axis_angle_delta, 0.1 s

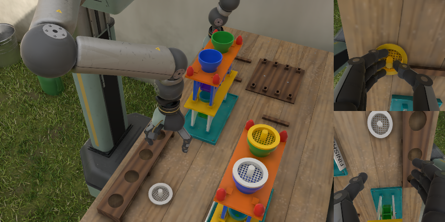R 398 -326 145, 0 -1 -100, -100 1 0, 86, tips 0 -53 145, 23 51 147, 0 51 147, -23 51 147. L 334 224 32, -4 1 -100, 100 1 -4, 11, tips 0 15 145, 23 -11 147, 0 -14 147, -23 -12 147. Base. Camera 679 -890 943, -31 62 -72, 90 44 -1

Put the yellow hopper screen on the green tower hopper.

right gripper: 8.6; thumb: 0.0 0.0 0.0; index: 0.0 0.0 0.0; middle: 0.0 0.1 0.0; ring: 0.0 0.1 0.0
left gripper: 0.0; thumb: 0.0 -0.3 -0.1; index: 0.0 0.1 -0.1; middle: 0.0 0.2 -0.1; ring: 0.0 0.0 -0.1
